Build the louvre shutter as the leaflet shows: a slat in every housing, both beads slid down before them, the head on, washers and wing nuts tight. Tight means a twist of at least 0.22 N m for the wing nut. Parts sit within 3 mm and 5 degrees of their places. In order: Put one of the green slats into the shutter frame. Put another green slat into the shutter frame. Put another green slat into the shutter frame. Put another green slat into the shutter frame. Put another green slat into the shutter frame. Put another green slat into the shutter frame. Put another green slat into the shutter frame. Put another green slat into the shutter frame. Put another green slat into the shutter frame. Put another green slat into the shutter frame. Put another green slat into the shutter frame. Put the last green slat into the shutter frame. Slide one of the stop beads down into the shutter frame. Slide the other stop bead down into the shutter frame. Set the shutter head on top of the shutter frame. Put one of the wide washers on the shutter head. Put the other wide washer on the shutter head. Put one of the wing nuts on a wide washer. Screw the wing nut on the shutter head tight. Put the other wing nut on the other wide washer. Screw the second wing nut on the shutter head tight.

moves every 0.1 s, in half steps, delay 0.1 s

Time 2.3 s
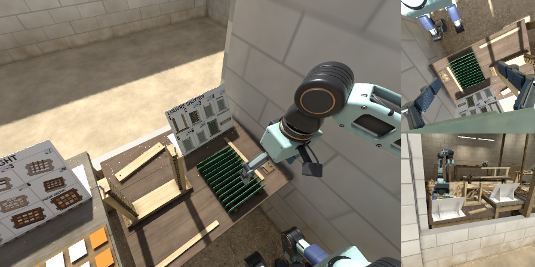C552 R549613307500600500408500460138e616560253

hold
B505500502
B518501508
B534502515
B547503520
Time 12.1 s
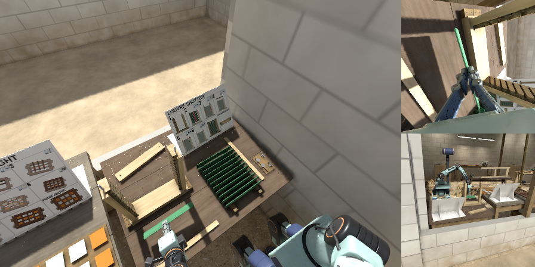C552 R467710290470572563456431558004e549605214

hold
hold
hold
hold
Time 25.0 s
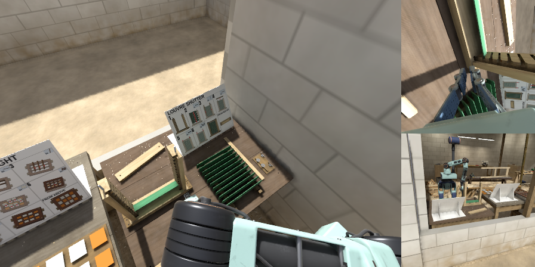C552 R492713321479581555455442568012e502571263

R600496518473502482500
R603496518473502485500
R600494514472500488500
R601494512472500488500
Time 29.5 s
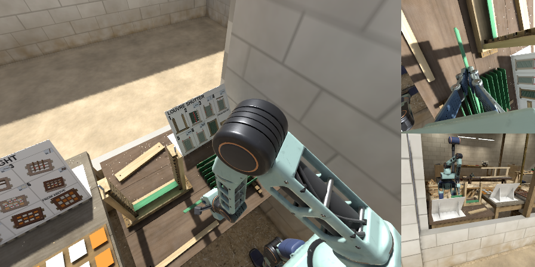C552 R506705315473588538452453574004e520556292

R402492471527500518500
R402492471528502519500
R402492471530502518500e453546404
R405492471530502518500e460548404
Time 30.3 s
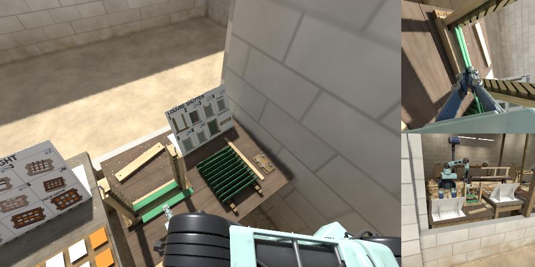C552 R465701304456557570469418548004e500573256

R466496490510500508500
hold
hold
hold
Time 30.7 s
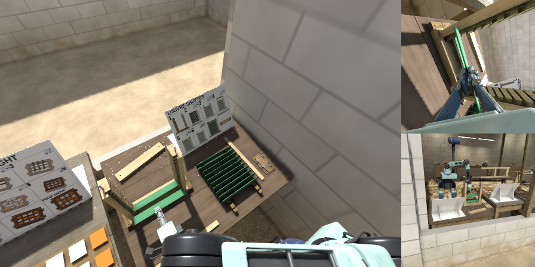C552 R459701302454550573473413542004e499579251

hold
R493508515500498500500
R485518527
R483522531500498500500
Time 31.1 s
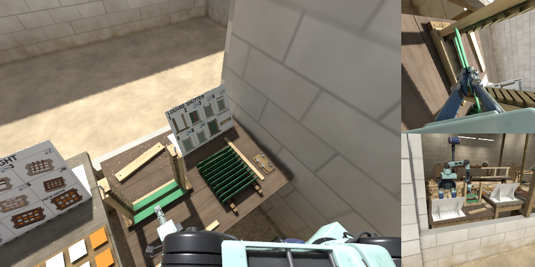C552 R458702304454550573473413542004e498579251

R482518527
R484516523
R486514522
R484514523
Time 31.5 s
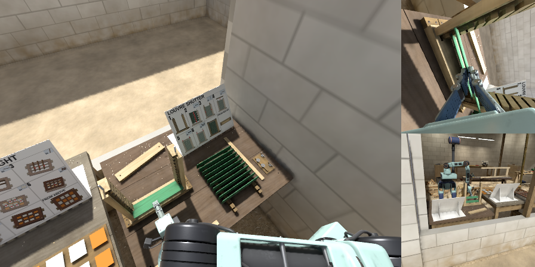C552 R455706310453550573472413542004e498584255

R486518525
R484520526
R485520527
R486518525
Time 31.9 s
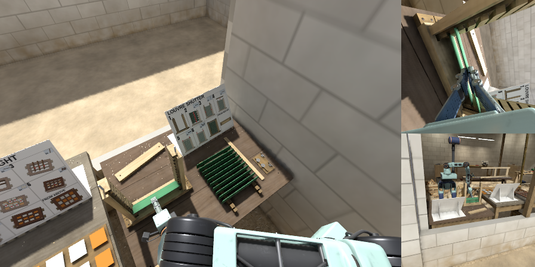C552 R451710316453550573472413541004e497589259

R489514522
R495508513
R499504506
hold
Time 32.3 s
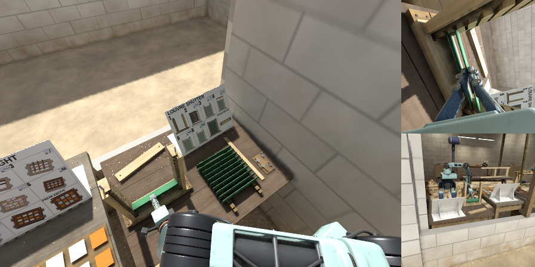C552 R449712319453550573472413542004e497591261

hold
R503500500500500500514
R503500500500500500506
hold
hold
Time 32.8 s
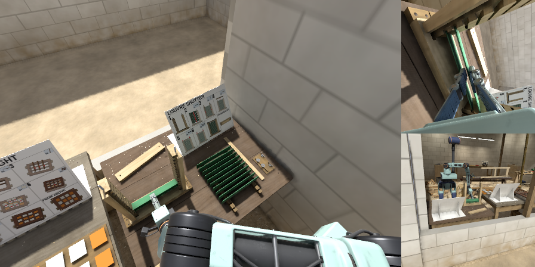C552 R449712320453550573472413542012e497592261

R502496496
R517484479e501476484
R534472462496500498500e503460476
R562476474489502491500
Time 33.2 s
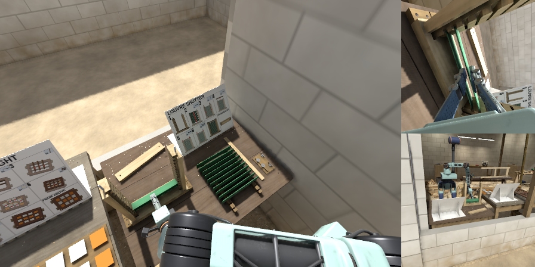C552 R451711318453550573472413542012e497590260

R582488502483504483500
R592500524477504477500
R592506534475504474500
R592508538475506474500
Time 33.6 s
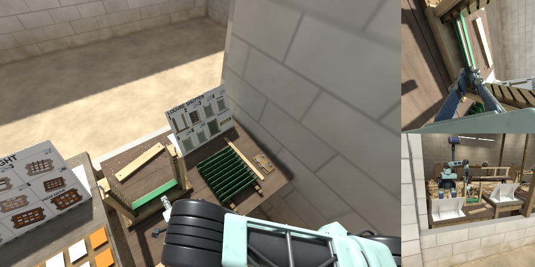C552 R466708316460563567464422552012e500577264

R594508537473506475500
R597508535474504477500
R598506532472504478500
R598504529474504479500
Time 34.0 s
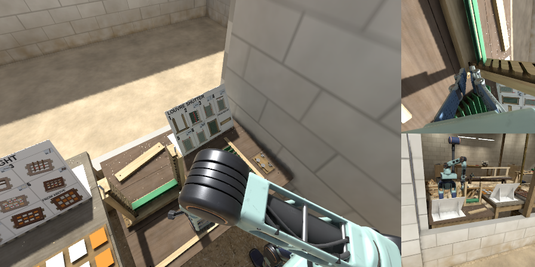C552 R490710324477583551453444569012e510564283

R599502526475502481500
R602502524474500484500
R600500521474500487500
R599500516474500487500
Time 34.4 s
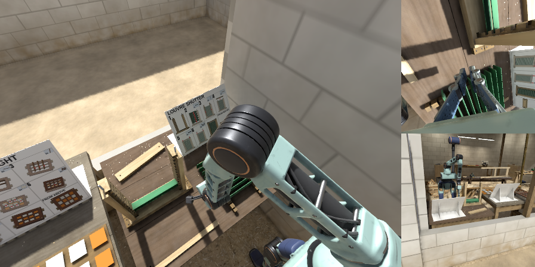C552 R509710328487592536449462577012e520558295

R599498516475500488500
R604498516476500490500
R602498514476500490500
R600498514476500490500
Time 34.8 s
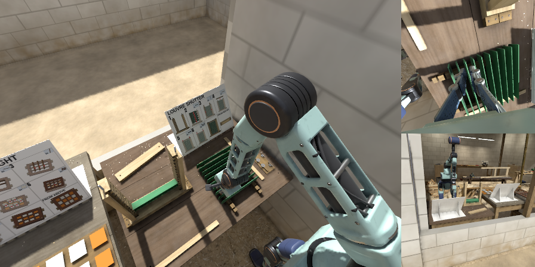C552 R531710331495598518447482583012e538554311

R595500514476500490500
R576512511481500494500
R546524507489500495500
R521520502495500496500
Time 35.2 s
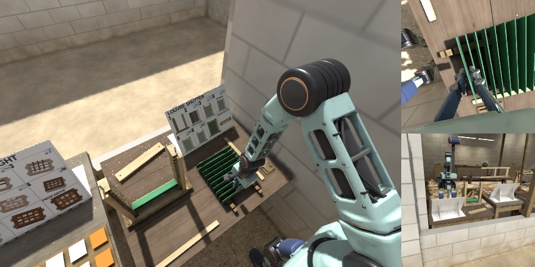C552 R551710333500600502446499584012e554554321

hold
hold
hold
R497514500
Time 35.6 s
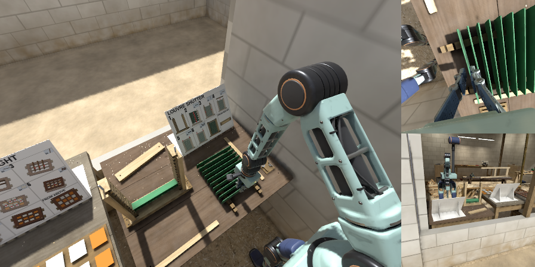C552 R554713333501600499446501584012e555556323

R497530500
R497534500
R497530500
R499522498
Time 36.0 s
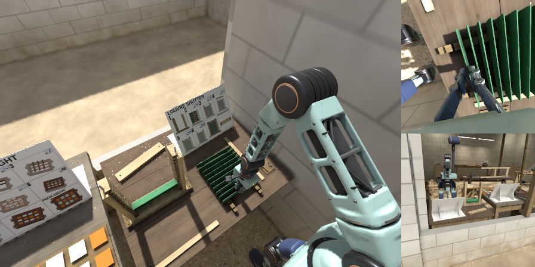C552 R553718333502600499446502584012e554561325

R500516500
hold
hold
R500500500500500500488
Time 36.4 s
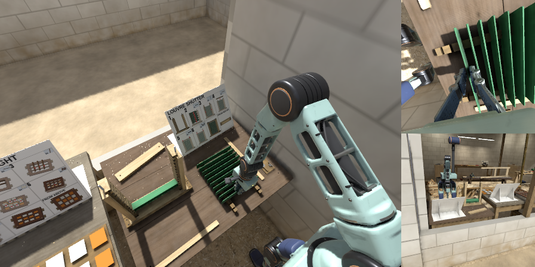C552 R553722333502600499446501584012e553565326

hold
hold
hold
hold
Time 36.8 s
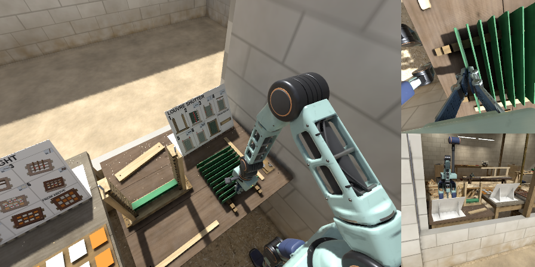C552 R553722333502600499446501584004e553565326

hold
R500468500
R497436500501500502500
R479422498507500503500
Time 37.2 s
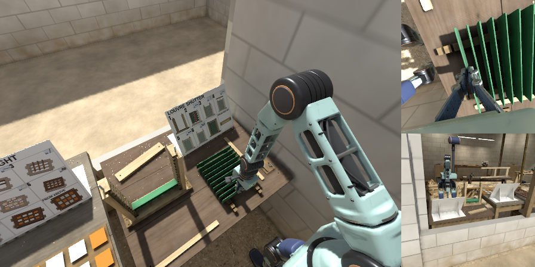C552 R553717333501600500446501584004e554562325

R455430492511500505500
R428454487516500506500
R407480482521500510500
R399494480522500511500e422500444
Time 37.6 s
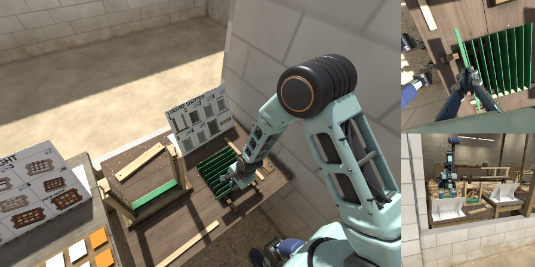C552 R541704331497599510446490584004e550549315

R400494479524500513500e421504438
R402492475525500514500e424506436
R403490470526500516500e429510433
R404490467526500516500e434514429
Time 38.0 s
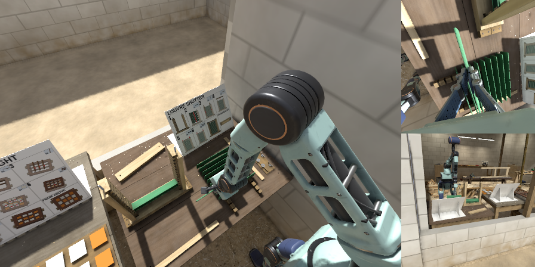C552 R519703327488595528448470580004e533549302

R406490466527500518500
R403488463528498519500
R404486460528498519500
R408486459526498521500
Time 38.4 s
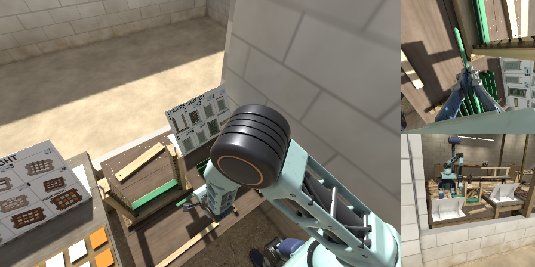C552 R498700320476585546453448571004e518553286

R407486457528498522500
R407486457528498522500e453542415
R409486456526498521500
R417486458526498521500
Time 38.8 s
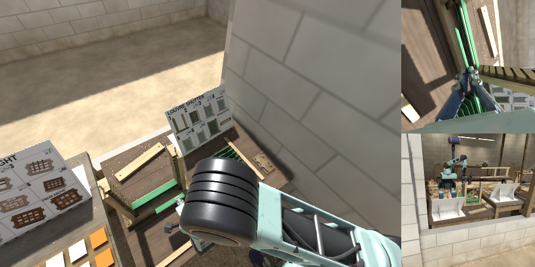C552 R478697311464570562461428558004e508560269

R424486460524498520500
R437488469519498516500
R448492475516498513500
R473496485
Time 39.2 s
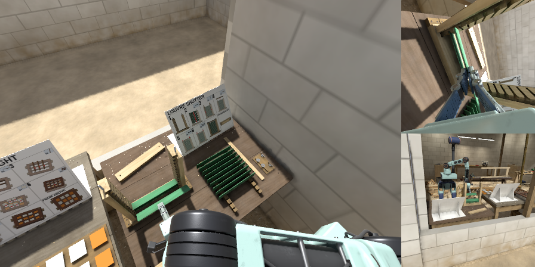C552 R462695304456553572471416545004e502569256

R491498494
hold
hold
R492510513
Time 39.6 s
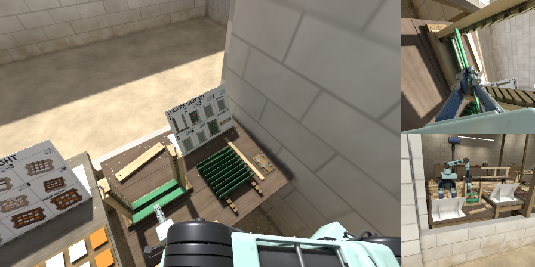C552 R460694303454551573472414542004e501572253

R482520527501498502500
R480522531
R484518526
R486514522
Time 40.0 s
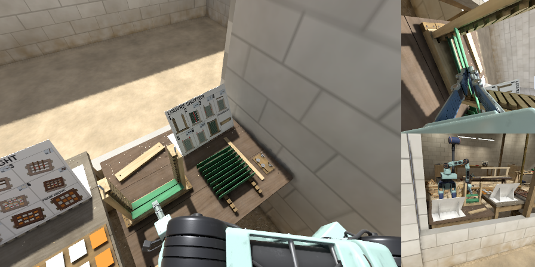C552 R456698308453550573472413541004e499576255

R486516522
R484516523
R486518525
R484518526
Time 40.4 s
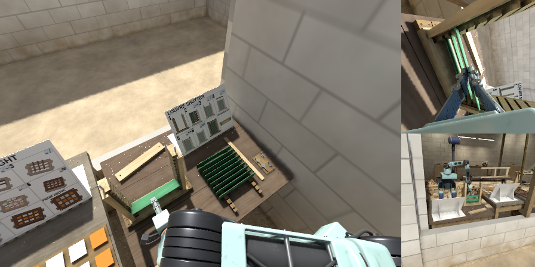C552 R453701313453550573472413542004e499579258

R483520529
R486518525
R489514520
R495508513
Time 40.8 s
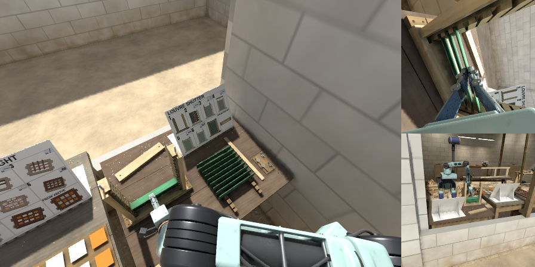C552 R449705318453550573472413541004e498584262

R499504506
hold
hold
R503500500500500500514
R503500500500500500506
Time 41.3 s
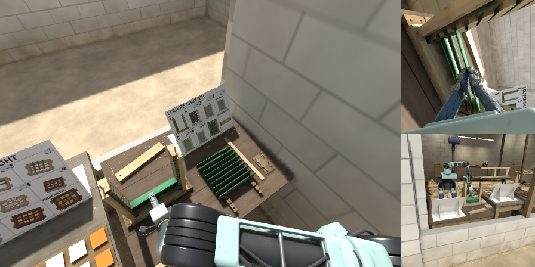C552 R449706319453550573472413542004e498585262

hold
R500500500
R508492487499500498500
R528476466e504466478
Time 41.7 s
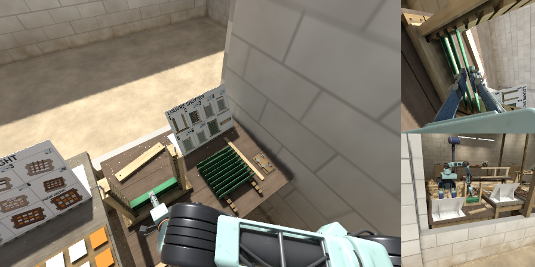C552 R450705319454551573472414542012e498584262

R555472464493502493500e510448486
R582486492483504485500e519436516
R597502520477506477500
R603512536475506474500
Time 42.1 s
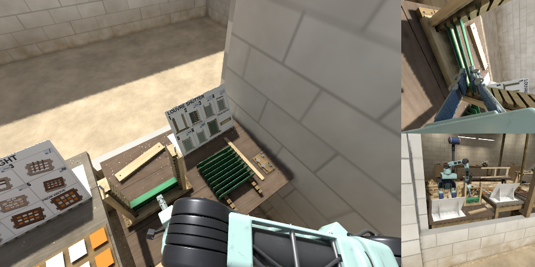C552 R463702315459560569466420550012e500575262

R603516540473506475500
R605516542472506473500
R602514541472504473500
R605514539471504476500
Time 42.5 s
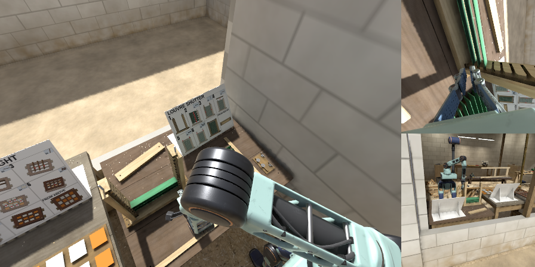C552 R485705323474579556455439565012e508564276

R607514538472504478500
R607512535471502479500
R603508533470500482500
R607506531471502483500
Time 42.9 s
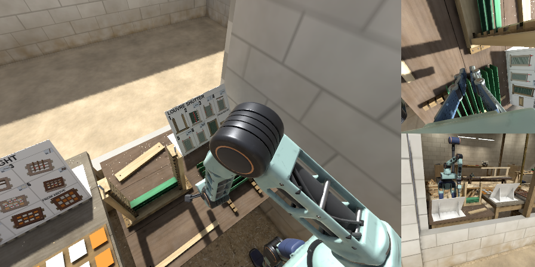C552 R508708330488592538449461577012e519557292

R605506529471502486500
R605504525470500489500
R605502525472498491500
R605502525472498491500
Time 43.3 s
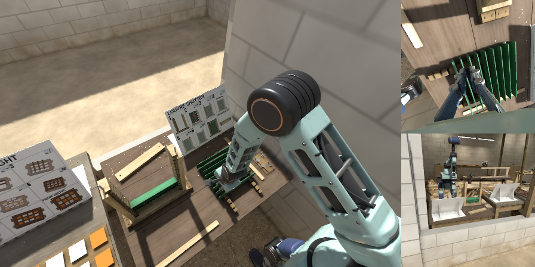C552 R532709335496599517447484583012e536554309

R591512522474500491500
R564524514481500494500
R535524508491500497500
R514514502
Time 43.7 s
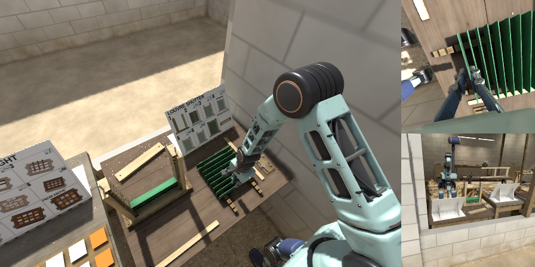C552 R549712338501600500446501584012e552556321

hold
hold
R498514501
R498530501
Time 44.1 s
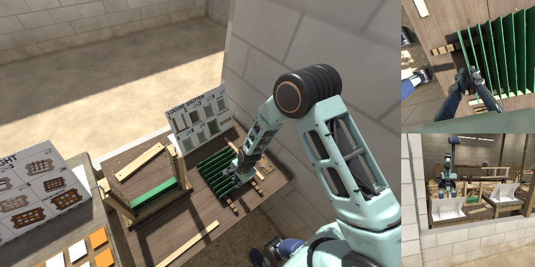C552 R550713339501600500446501584012e553557322

R498534501
R500528500
R500522500
R500516500
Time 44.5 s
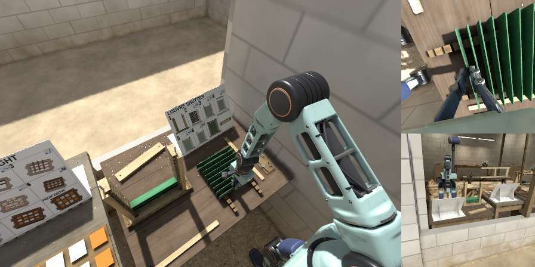C552 R550720339501600499446501584012e552563325

R498508501
hold
hold
R502500499500500500488
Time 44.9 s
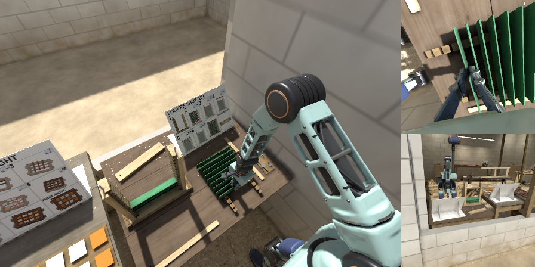C552 R550722339501600500446501584012e552565326

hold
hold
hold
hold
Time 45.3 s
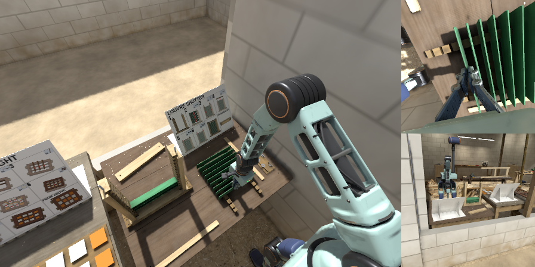C552 R550722339501600500446501584004e552565326

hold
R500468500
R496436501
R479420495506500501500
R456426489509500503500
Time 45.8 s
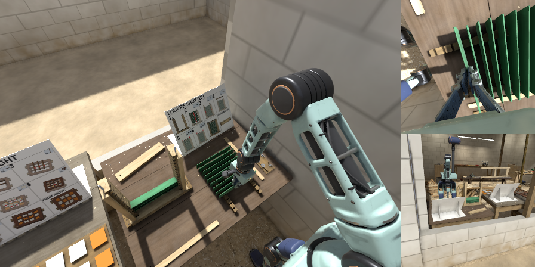C552 R549715339501600500446500584005e553559323

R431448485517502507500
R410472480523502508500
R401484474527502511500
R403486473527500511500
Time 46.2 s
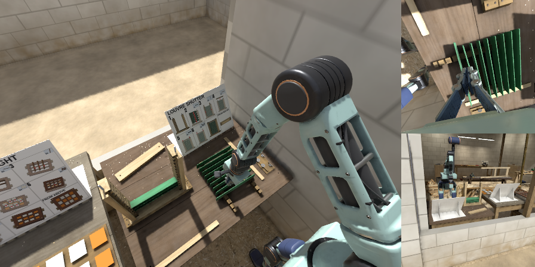C552 R535703336496599512447488584000e545548311

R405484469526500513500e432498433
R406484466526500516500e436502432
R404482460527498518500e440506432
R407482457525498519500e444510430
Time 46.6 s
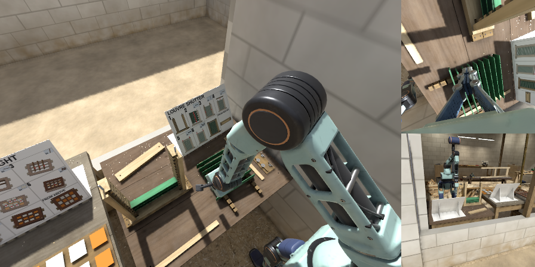C552 R514700330488594532449466579000e530547297

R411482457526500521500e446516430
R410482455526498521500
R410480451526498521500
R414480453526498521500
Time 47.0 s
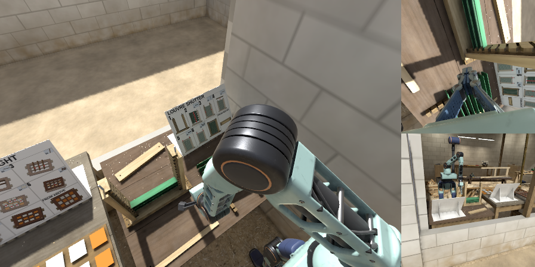C552 R494696321475583550455444570000e518550281

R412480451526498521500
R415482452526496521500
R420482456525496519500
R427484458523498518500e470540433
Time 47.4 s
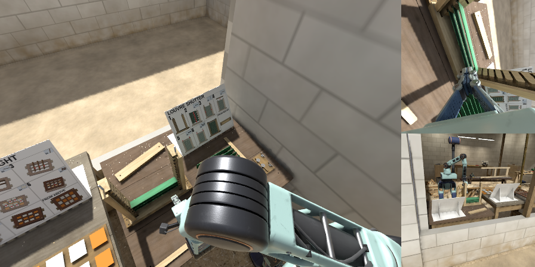C552 R473691310461565566464424554000e507560263

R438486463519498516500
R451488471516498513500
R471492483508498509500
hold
